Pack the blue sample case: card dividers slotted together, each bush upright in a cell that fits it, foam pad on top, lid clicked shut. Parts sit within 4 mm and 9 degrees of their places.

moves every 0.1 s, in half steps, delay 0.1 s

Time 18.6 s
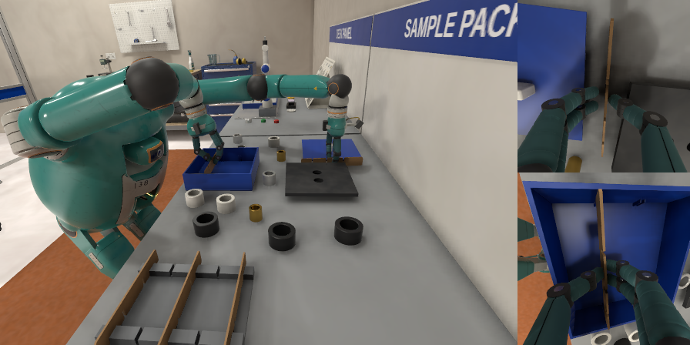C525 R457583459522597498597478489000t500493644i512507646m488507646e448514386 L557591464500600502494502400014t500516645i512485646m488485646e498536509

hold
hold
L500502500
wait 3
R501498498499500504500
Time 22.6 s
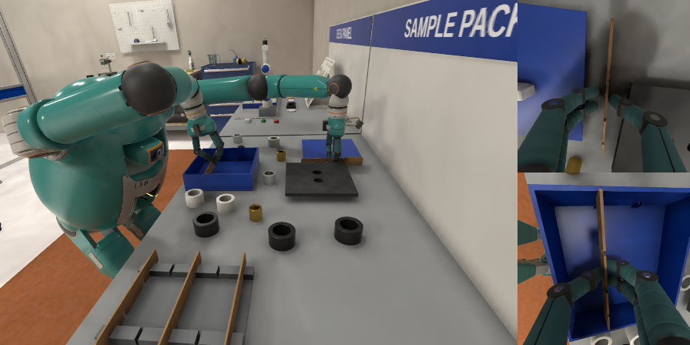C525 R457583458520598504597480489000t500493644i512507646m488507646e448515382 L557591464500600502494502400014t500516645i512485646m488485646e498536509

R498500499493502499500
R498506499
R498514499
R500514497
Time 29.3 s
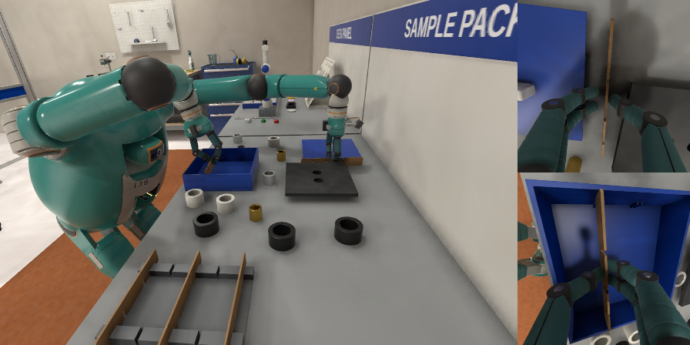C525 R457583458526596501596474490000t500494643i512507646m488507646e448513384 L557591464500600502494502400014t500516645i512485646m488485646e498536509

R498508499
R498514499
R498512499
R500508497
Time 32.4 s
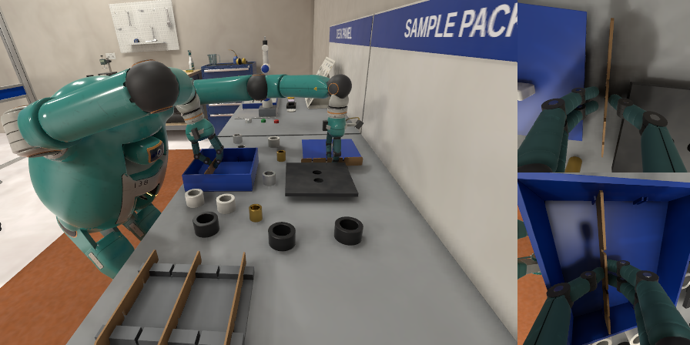C525 R457586458526597499596475490000t500494643i512507646m488507646e448515385 L557591464500600502494502400014t500516645i512485646m488485646e498536509

R503496500497500500500
hold
hold
hold
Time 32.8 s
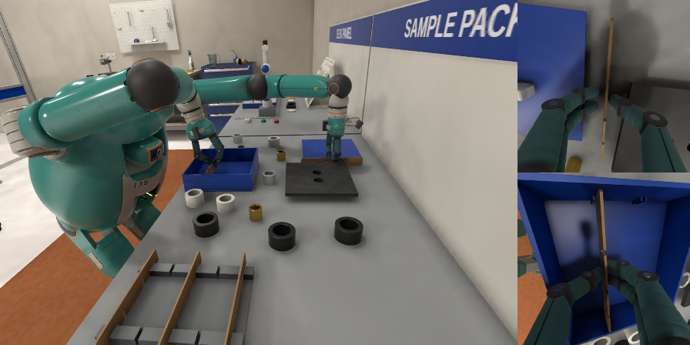C525 R458585458525597498596475491000t500494643i512507646m488507646e448514386 L557591464500600502494502400014t500516645i512485646m488485646e498536509

hold
R500500500500498500500
hold
R503500500
R503502500
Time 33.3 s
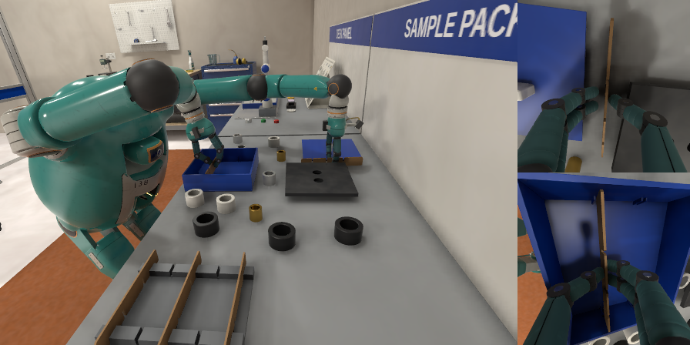C525 R458585458525597498596475492000t500494643i512507646m488507646e448515385 L557591464500600502494502400014t500516645i512485646m488485646e498536509

R501502498503498500500
R501504498e497494495
R501504498e498496496
R501506498501500498500
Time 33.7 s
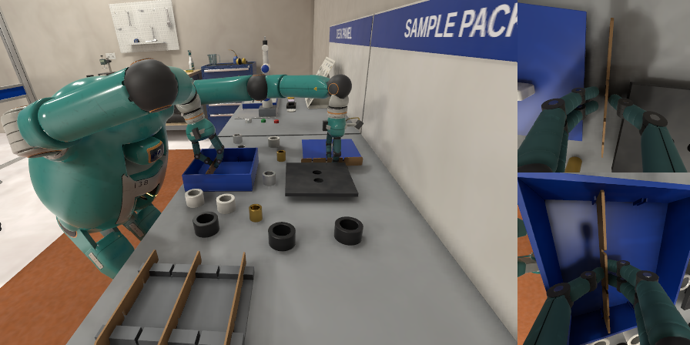C525 R458586457525597499596475492000t500494643i512507646m488507646e448514385 L557591464500600502494502400014t500516645i512485646m488485646e498536509

R501506498503502500500
hold
hold
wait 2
R501504498503498500500
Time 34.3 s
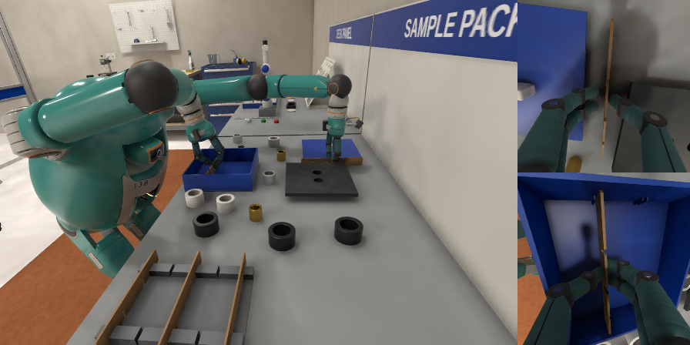C525 R458587457525597500596475491000t500494643i512507646m488507646e448515384 L557591464500600502494502400014t500516645i512485646m488485646e498536509

R500508497
R498512499506500500500
R498512499
R501512498
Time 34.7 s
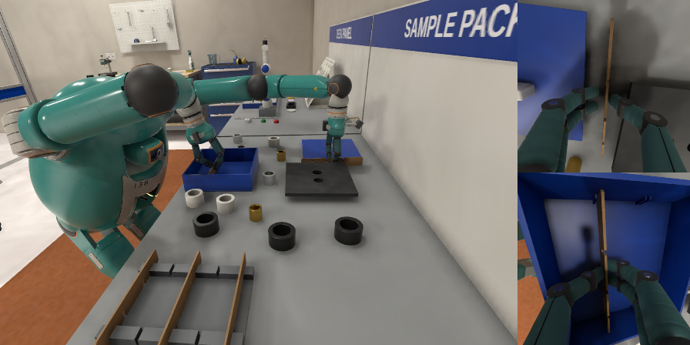C525 R458589457525597503596475491000t500494643i512507646m488507646e448517382 L557591464500600502494502400014t500516645i512485646m488485646e498536509

R500510500
R500510500
hold
hold
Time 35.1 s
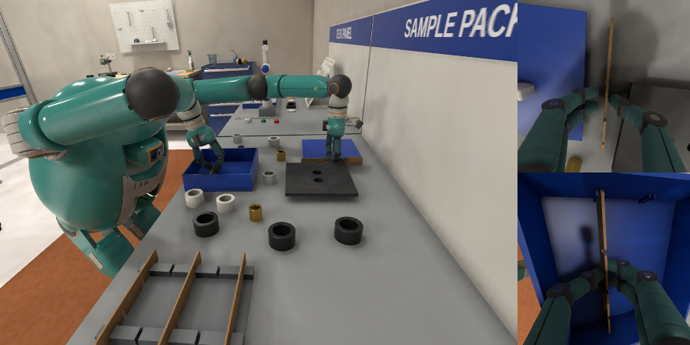C525 R458590457526597503596475491000t500494643i512507646m488507646e449518382 L557591464500600502494502400014t500516645i512485646m488485646e498536509

Rt500516491i500485493m500485493 Lt500496500i500504500m500504500
Rt500506497i500495498m500495498 Lt500495500
Rt500499500i500501500m500501500 Lt500495500i500505500m500505500
Rt500498500i500502500m500502500 Lt500495500i500505500m500505500
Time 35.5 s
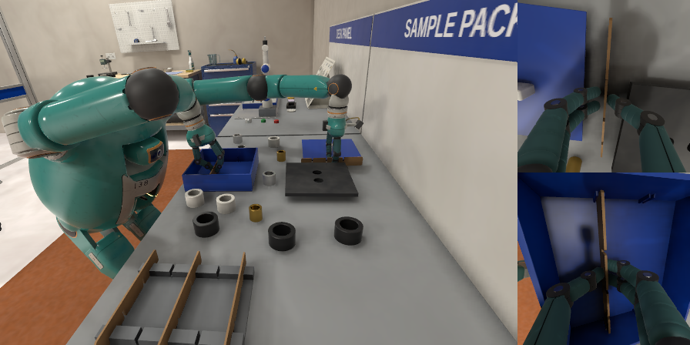C525 R458590457526597503596475491000t500493643i512508647m488508646e449518382 L557591464500600502494502400007t500512646i512488646m488488646e498536509

Rt500497500i500503500m500503500 Lt500495500i500505500m500505500
Rt500496500i500503500m500503500 Lt500495500i500505500m500505500
Lt500499500i500501500m500501500
Rt500497500 Lt500490494i500507496m500507496
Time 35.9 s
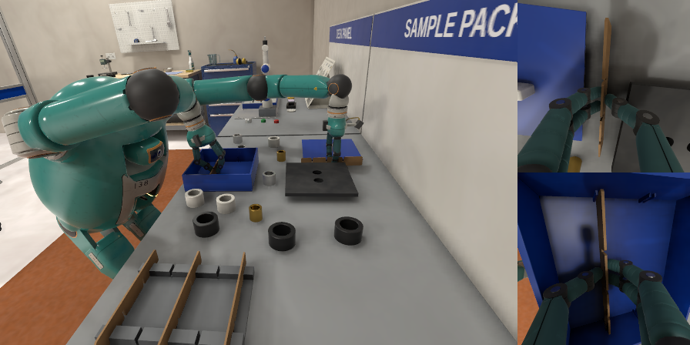C525 R458590457526597503596475491005t500490643i512512647m488512646e449518382 L557591464500600502494502400000t500509646i512492647m488492647e498536509

Lt500480488i500515492m500515492
R497500500t500497501 Lt500475484i500519490m500519490
hold
Lt500477486
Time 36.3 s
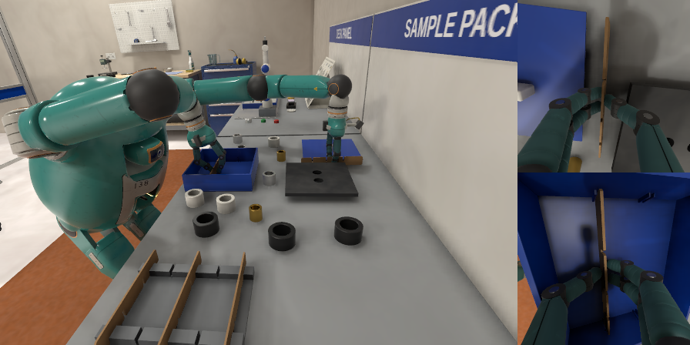C525 R458590457525597503596475491007t500489644i512513647m488512646e449518382 L557591464500600502494502400000t500507644i512493646m488493646e498536509

R497496500t500498500
R497472500t500498500
R497444497 L500498500
R503420484i500502500m500501500 L500496500
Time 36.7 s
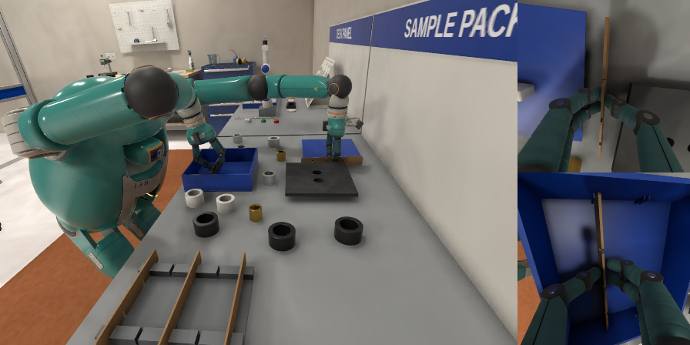C525 R458587457525597504596475491009t500487644i512513647m488512646e448517382 L557591464500600502494502400000t500507644i512493646m488493646e498536509

R510412464499500502500t500499501m500502500 L500492500
R518438426t500499501e461468425 L500476500
R522470393499500504500t500499501i500501500 L498456499
R523494376498502506500t500499501m500501500 L490436497500494500500
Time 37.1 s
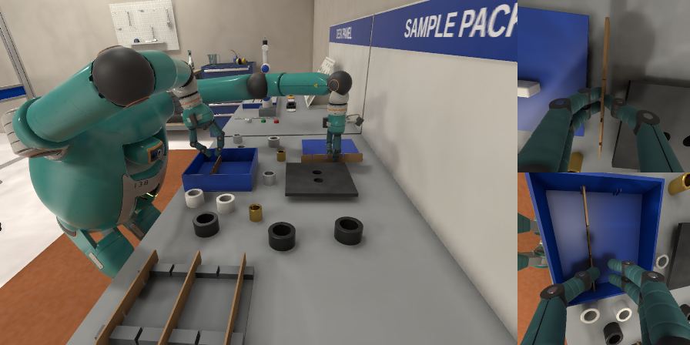C525 R461571442524597503597476491012t500485645i512514647m488514646e439509366 L557586464500600502494502400000t500507644i512493646m488493646e498534509

R525504374 L474426497499486502500
R525506377499500504500t500499500 L444436495497470503500
R525506380499500504500 L416458492497456503500
R526506378496502505500e430514428 L401478490497446503500
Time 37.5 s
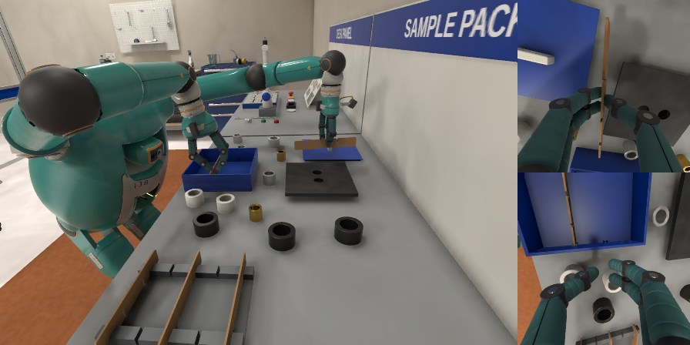C525 R465572419521598503597479491013t500484645i512515647m488515646e429513349 L548574463499600501510501400000t500507644i512493646m488493646e497529513

R528508377496502505500e429510438 L396494491498442506500
R528508377499500504500 L394502489496442507500
R528508377499500504500 L393504488498442509500
R529506375496500505500 L393504488498442509500
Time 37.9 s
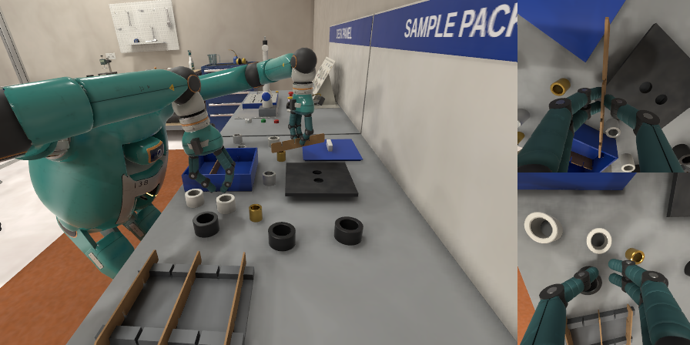C525 R471574392518598502598483490014t500484645i512515647m488515646e414517335 L526572461497600498550500413000t500507644i512493646m488493646e496528527

R529506375496502505500 L395502488498442509500
R528506374497502503500 L395502488498442509500
R526508376497500503500e470506486 L395502488499444510500e493488518
R528508377497500503500 L394502486501444511500e494484513
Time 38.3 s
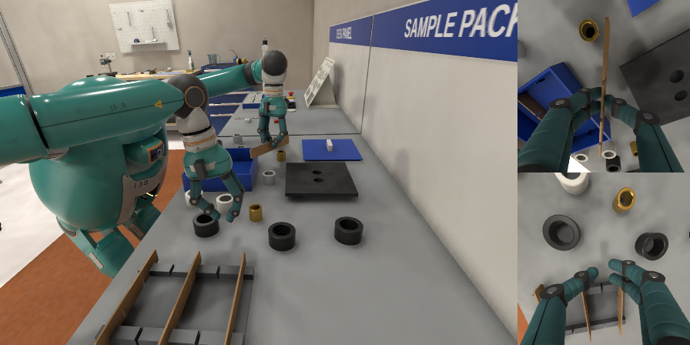C525 R478576361514599500598486490014t500484645i512515647m488515646e403521328 L500572458493600495584503446000t500507644i512493646m488493646e493526534

R528506380497500503500 L397502486501444511500
R524506384496502505500 L405502488501448508500
R522506396 L417502490501456508500
R516504422499500502500 L440500491499468507500
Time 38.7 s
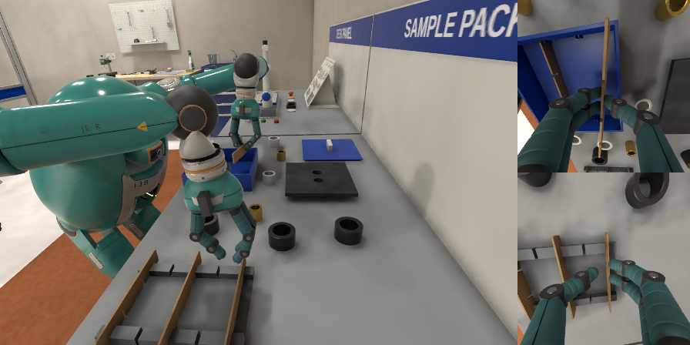C525 R483577336511599499599489489014t500484645i512515647m488515646e402523328 L480572455491599492598508481000t500507644i512493646m488493646e493523534

R510502451499500502500 L463502495500478506500
R505500475 L481502497
L494500500
hold
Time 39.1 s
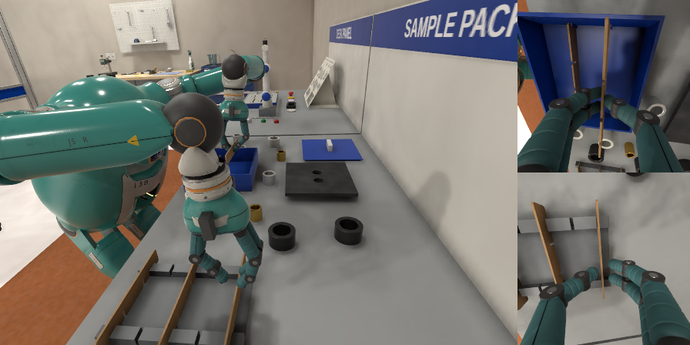C525 R484577329510599499599490489014t500484645i512515647m488515646e404524328 L475573455489599491599510490000t500507644i512493646m488493646e493523533

hold
hold
hold
R500508503 L502514501500500503500t500478487i500519490m500519490
R502516504 L502526504
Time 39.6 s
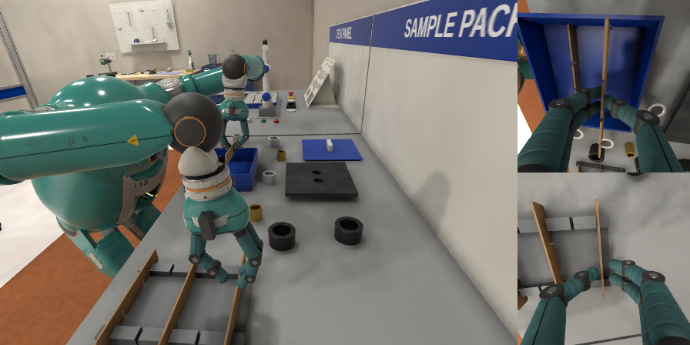C525 R484577330510599499599489489014t500484645i512515647m488515646e403524328 L475573455489599491599510490000t500507644i512493646m488493646e493524534

R500522503 L502526504
R500522503 L500516503
R500520500 L499510504
R500518500 L500506506502500501500
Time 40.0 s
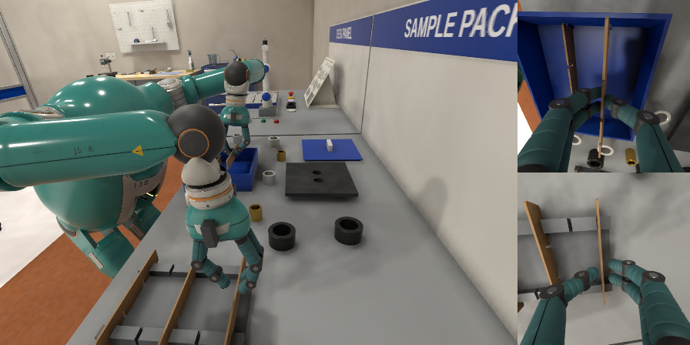C525 R484582330510599499599490489014t500484645i512515647m488515646e404526328 L475577456488599491599512490000t500507644i512493646m488493646e493526535

R500516500500498500500 L502510504508500499500
R500516500 L500514500514500499500
R501516498 L498518496514500499500
R501516498 L498522496508500499500
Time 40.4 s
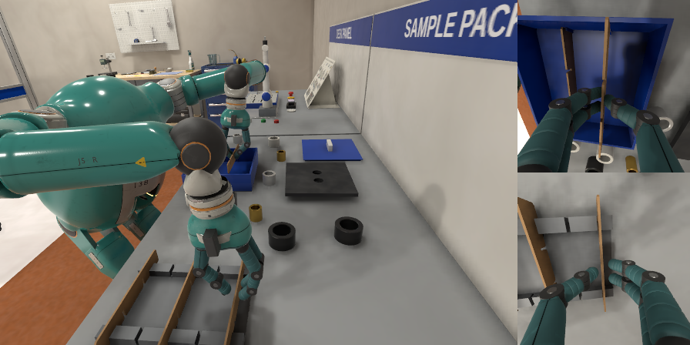C525 R484585330510599499599490490014t500484645i512515647m488515646e404527327 L475580456488599498599512491000t500507644i512493646m488493646e494527530

R500516500 L500524497
R499516502e500496500 L500520500
R497514500e500498500 L500514500
R498508499 L500508500
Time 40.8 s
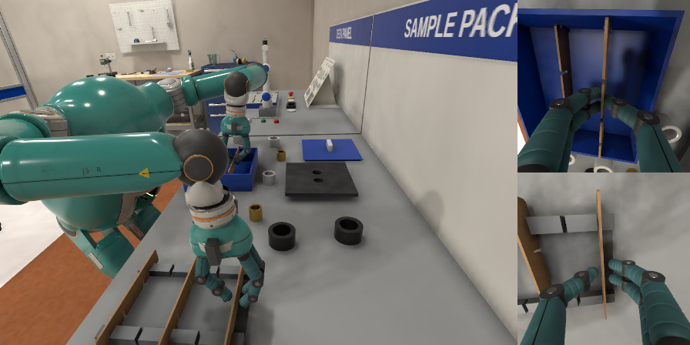C525 R484589330510599499599490490014t500484645i512515647m488515646e404527327 L475584456488599501599512491000t500507644i512493646m488493646e495528529

R500506500 L498504499
L496504499
L494504500
L494504500
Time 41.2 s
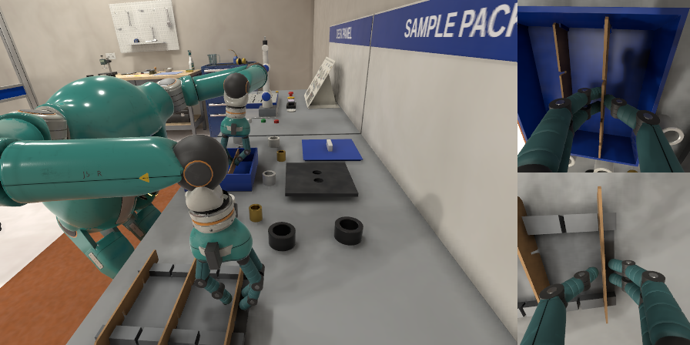C525 R484590330510599499599490490014t500484645i512515647m488515646e404528327 L475585456488599501599512491000t500507644i512493646m488493646e495528529

L494506500
hold
hold
L500500500
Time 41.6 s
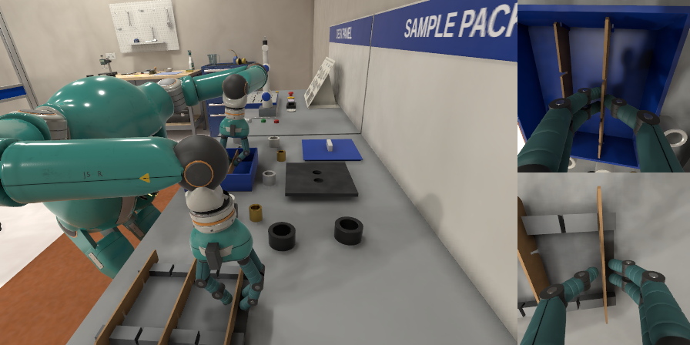C525 R484590330510599499599490490014t500484645i512515647m488515646e404528327 L474585456488599501599512491000t500507644i512493646m488493646e495529529

L503500500
L504502498
L506502500
L504502498
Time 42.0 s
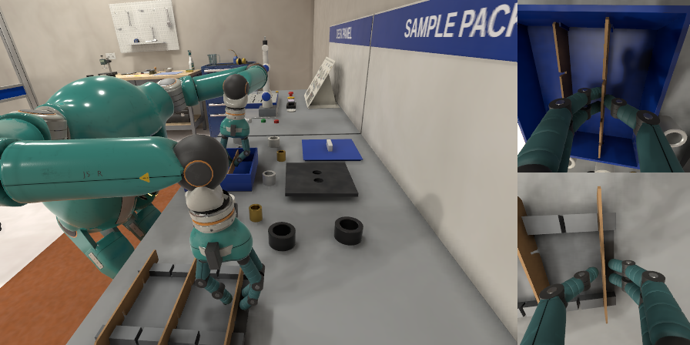C525 R484590330510599499599490490014t500484645i512515647m488515646e404528327 L475586456488599501599512491000t500507644i512493646m488493646e495529529

L501502498
L500506500
hold
hold
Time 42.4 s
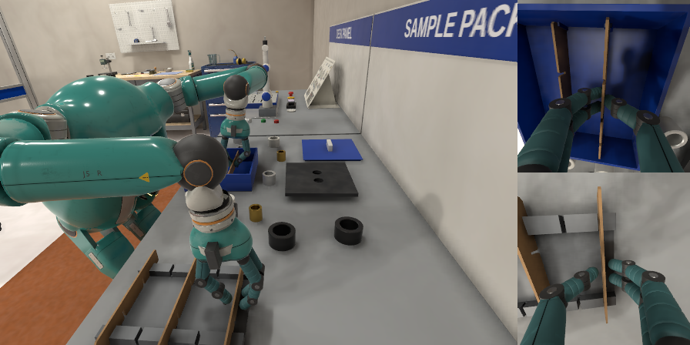C525 R484590330510599499599490490014t500484645i512515647m488515646e404528327 L475586456488599501599512491000t500507644i512493646m488493646e495530529

hold
L498506499502500494500
L498512499502500488500
L500516500
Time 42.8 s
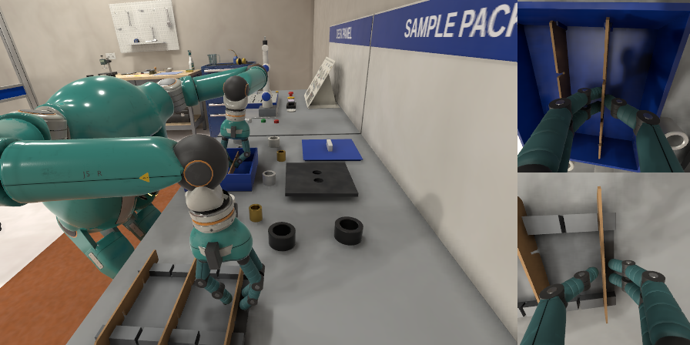C525 R484590330510599499599490490014t500484645i512515647m488515646e404528327 L474587456491600501599509491000t500507644i512493646m488493646e495530528

L500514500
L501512498
L501510498
L501506498501500498500
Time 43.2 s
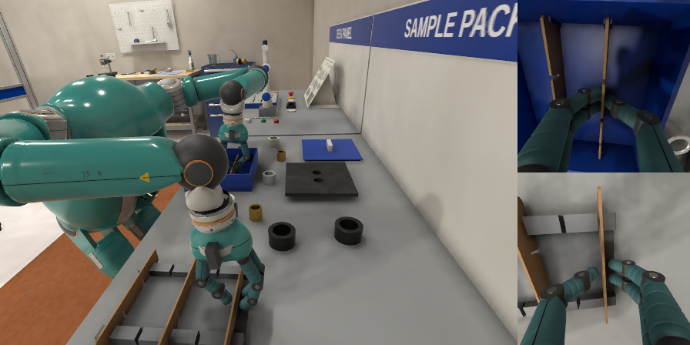C525 R484590330510599499599490490014t500484645i512515647m488515646e404528327 L474590456493600501599507491000t500507644i512493646m488493646e496531528

hold
hold
Rt500504500i500495500m500496500 Lt500489495i500510496m500510496
Lt500501500i500501500m500501500
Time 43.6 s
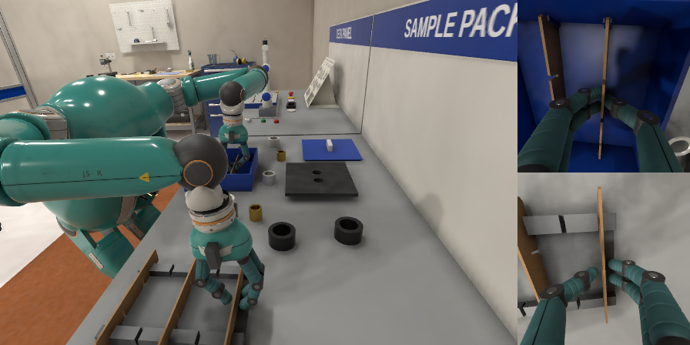C525 R484590330510599499599489490013t500484645i512515647m488515646e404528327 L474590456494600502599507491000t500507644i512493646m488493646e496531528

Rt500504500i500495500m500495500 Lt500501500i500499500m500499500
R501500498t500504500i500494500m500495500 Lt500502500i500497500m500497500
Rt500504500i500494500m500495500 Lt500503500i500497500m500497500
Rt500504500m500495500 Lt500506500i500495500m500495500
